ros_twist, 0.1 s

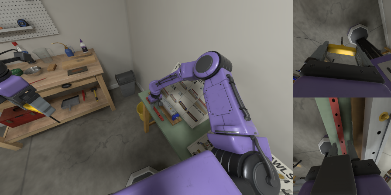R 539 -245 39, -1 0 -100, 16 -99 0, 33. L 424 246 412, 0 0 -100, -58 -82 0, 83. Base. Camera 122 -26 688, 61 -22 -76, -35 -94 0

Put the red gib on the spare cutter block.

right_twist: {linear: {x: -0.003, y: 0.002, z: -0.046}, angular: {x: 0.00, y: 0.00, z: 0.00}}
right_gripper: {position: 0.033}
left_twist: {linear: {x: 0.000, y: 0.000, z: 0.000}, angular: {x: 0.00, y: 0.00, z: 0.00}}
left_gripper: {position: 0.073}
cmd_vel: {linear: {x: 0.000, y: 0.000}, angular: {z: 0.00}}
